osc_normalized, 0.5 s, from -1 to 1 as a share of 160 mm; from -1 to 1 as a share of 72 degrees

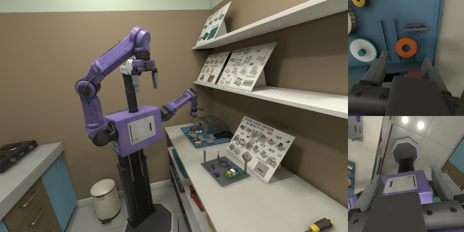R 351 -73 598, 0 0 -100, 0 -100 0, 94. L -57 759 86, 0 0 -100, -70 71 0, 66. Base. Camera 975 -497 682, -70 65 -30, 70 71 -8

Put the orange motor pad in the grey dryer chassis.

[0.000, 0.000, 0.000, 0.000, 0.000, 0.000, -1.00, 0.005, 0.002, -0.174, 0.000, 0.000, 0.000, -0.40, 0.000, 0.000, 0.000]
